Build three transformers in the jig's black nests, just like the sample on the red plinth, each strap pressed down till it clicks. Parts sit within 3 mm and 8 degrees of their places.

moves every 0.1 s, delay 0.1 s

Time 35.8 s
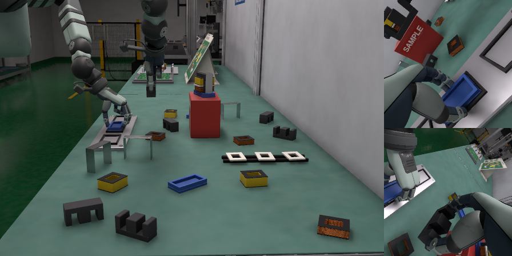C515 R469548542500600500491500600059t513503604i520575606m505575605r492536547e457442483 L441579550502600500400502496039t512489605i520438605m505438606r491464547e392478592

R480509488500501500500e504502498 L497486505t500507500i500490500m500490500r500502505
R478509489 L492480513500501500500t500508500i500489500m500489500r500502506
R476509491500501500500 L484480528500502500500t500509500i500489500m500490500r500501505
R475510493e500505504 L480482542500504500500t500508500i500491500m500491500r500500504
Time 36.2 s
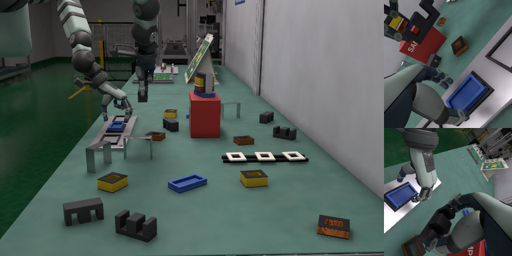C515 R462552538500600500491500600059t512503604i520575605m505575605r492536547e458442483 L440574553500600500400500497055t512495605i520428606m505428606r491466551e388473594

R475511496500501500500e506508501 L494481549500505500500t500504500
R475512500e508512502 L513479549500505500500
R478513505500501500500e507515505 L528482538500504500500r500500501
R481512510e505517507 L533487525500503501500
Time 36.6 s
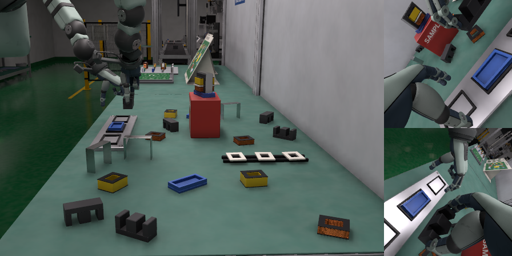C515 R452557537500600500493500600059t512502604i520574605m505575605r492536547e459445484 L437566572500600500400500503071t512502605i520420606m505419606r491466555e371465597

R484510515500501500500e504517508 L530490515
R485509517e503518509 L523492510501501500500
R485509518501501499500t502525498i499488500e504521509 L512495505
R486511518e505524508
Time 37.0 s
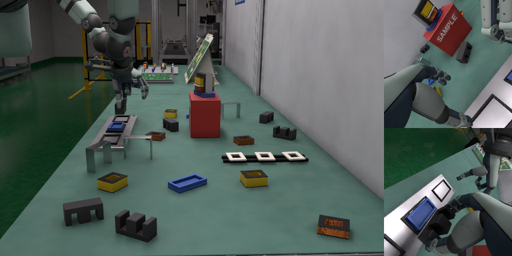C515 R445562543500600499494500600060t512502604i520574605m505575605r492536547e461452487 L449562581499600500400499506070t512502605i520419606m505419606r491466555e377462595

R490514515500501500500e506526507
R493517511e503525508
R496515505e503520505
R498511501e504516502
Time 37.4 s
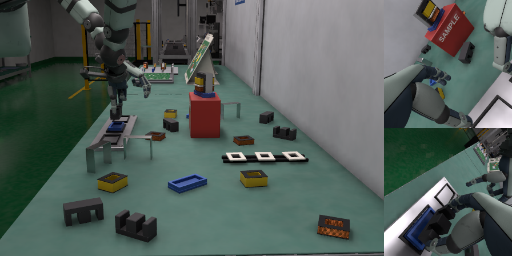C515 R440568550500600499495501600060t513503604i520575605m505575605r492536547e463461490 L450562582500600500400500507070t512502605i520419606m505419606r491466555e378462595

Re504509499
R500500498
hold
hold
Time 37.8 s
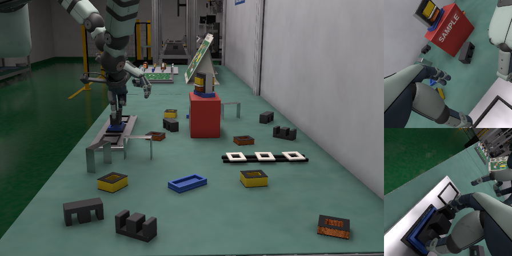C515 R440572550500600500495500600060t513503604i520575605m505575605r492536547e464465490 L450562582500600500400500507070t512502605i520419606m505419606r491466555e378462595

hold
R499501499
R499503500
R499504500500500501500
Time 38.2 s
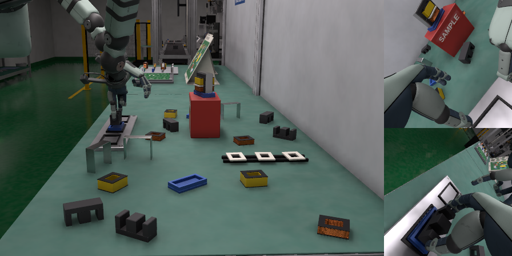C515 R440572550500600500495500600060t513503604i520575605m505575605r492536547e464466491 L450562582500600500400500507070t512502605i520419606m505419606r491466555e378462595

R500504499
R500504498
R500504498
R499503499
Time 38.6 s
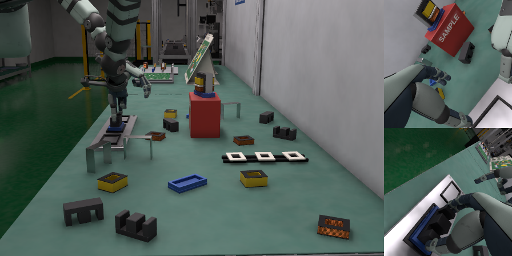C515 R440574551499600499495500600060t513503604i520575605m505575605r492536547e464468491 L450562582500600500400500507070t512502605i520419606m505419606r491466555e378462595

R499503499
hold
hold
hold
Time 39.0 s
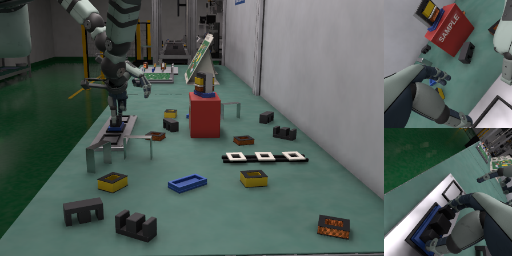C515 R440576551499600500495500600060t513503604i520575605m505575605r492536547e464469491 L450562582500600500400500507070t512502605i520419606m505419606r491466555e378462595

R500500499t501513500i500494500m500494499
R500501499t500499500i500499500m500499500
Ri500501500m500501500
Ri500501500
R500499498t500501500i500501500m500501500
R500497498t500499500i500502500m500501500 L501499498500501500500
R500495498t500496500i500505500m500505500 L507501494
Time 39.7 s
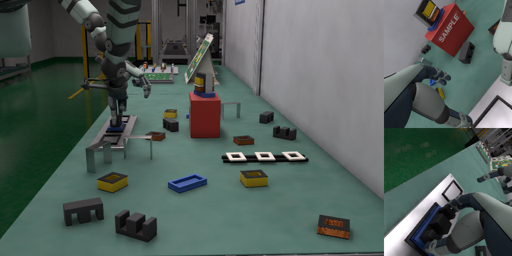C515 R440576551499600500495500600064t513500604i520576605m505576605r492536547e464470492 L450562582500600500400500507070t512502605i520419606m505419606r491466555e378462595

R500492498t500493500i500508500m500509500r500499504 L515503489500502500500
R502485496t500494500i500507500r500498505 L522504484500503500500
R506479492r500498506 L525504481500503500500
R516480478r500499504 L525505479500503500500
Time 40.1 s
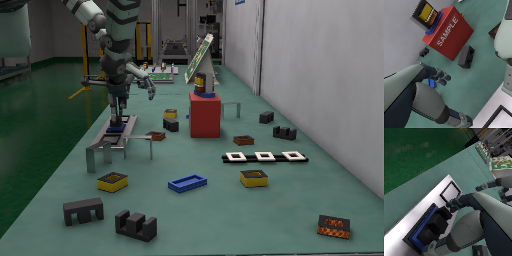C515 R440573550499600500495500600078t513494604i520584605m505584605r492535550e464466490 L456563578500600500400500509070t512502605i520419606m505419606r491466555e384463593

R526486463r500500503 L524505477500504500500
R533490452500499500500t500501500r500500502 L523506476500504500500
R537492447500498500500 L521506475500504499500
R539494447 L518506473500504499500e520511489
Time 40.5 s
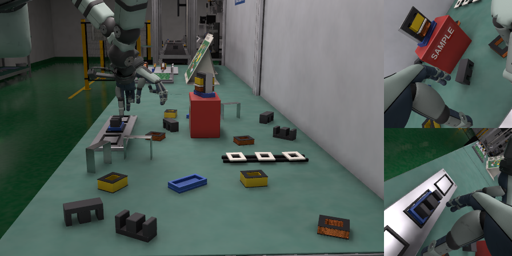C515 R450566537499600500495500600080t513493604i520585605m505585605r492534555e471458479 L466566570499600499401499515070t512502605i520419606m505419606r491466555e395466588

R539495448500498500500 L515506471501505500500e520511488
R538495450 L510505469501505500500e519508487
R536495453500499499500 L506505468500504500500
R531495458500499500500 L502505468500504499500
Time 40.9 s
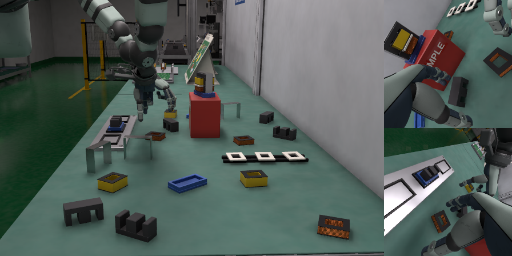C515 R467564516499600500492500600079t513494604i520585605m505585605r492534555e480454459 L473568558500600500402500521070t512502605i520419606m505419606r491466555e403469583

R525495465500499500500 L498505469500504499500
R520496474e504499472 L496506468500504500500
R514497481e502500480 L496507468500504500500
R507498489 L496510471500504500500
